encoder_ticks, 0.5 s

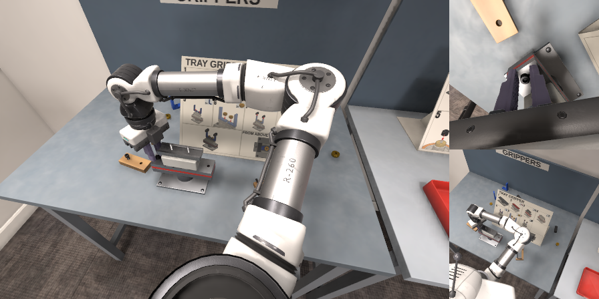R joints 36 108 -88 113 -72 85 26, 652 168 82, 0 -1 -100, 77 -63 0, 17. Torso joints 587. Base. Camera 249 -5 528, 67 -5 -74, -7 -100 0
2457,3280,1041,3336,1224,3010,2342,17,587,0,0,2048

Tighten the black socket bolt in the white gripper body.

2453,3226,1079,3348,1185,3062,1781,17,587,0,0,2048
